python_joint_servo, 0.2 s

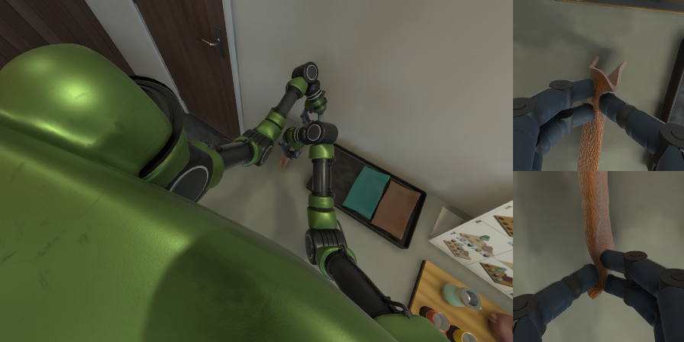R joints -37 21 96 33 -86 133, 481 170 135, 4 9 -100, 2 -100 -9, 0, tips 0 -7 143, 12 10 145, -12 9 145. L joints 4 37 70 46 -103 99, 683 171 135, 3 -9 -100, 1 -100 9, 1, tips 0 8 143, 12 -10 145, -12 -9 145. Torso joints 604. Base. Head 37 65. Camera 83 38 807, 33 25 -91, 61 -80 0
right.servo_j([-0.654, 0.369, 1.674, 0.584, -1.495, 2.319])
right.gripper.move(0.000)
right.move_thumb(0.000, -0.007, 0.143)
right.move_index(0.012, 0.010, 0.145)
right.move_middle(-0.012, 0.009, 0.145)
left.servo_j([0.066, 0.641, 1.230, 0.810, -1.795, 1.725])
left.gripper.move(0.001)
left.move_thumb(0.000, 0.008, 0.143)
left.move_index(0.012, -0.010, 0.145)
left.move_middle(-0.012, -0.009, 0.145)
torso.move(0.604)
base.move(0.000, 0.000, 0.000)
head.move(0.651, 1.140)

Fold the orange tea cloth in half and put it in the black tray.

right.servo_j([-0.627, 0.352, 1.725, 0.582, -1.535, 2.306])
right.move_thumb(0.000, 0.004, 0.138)
right.move_index(0.012, 0.001, 0.142)
right.move_middle(-0.012, 0.000, 0.141)
left.servo_j([0.032, 0.640, 1.252, 0.803, -1.776, 1.752])
left.gripper.move(0.000)
left.move_thumb(0.000, -0.003, 0.138)
left.move_index(0.012, -0.001, 0.141)
left.move_middle(-0.012, -0.001, 0.141)
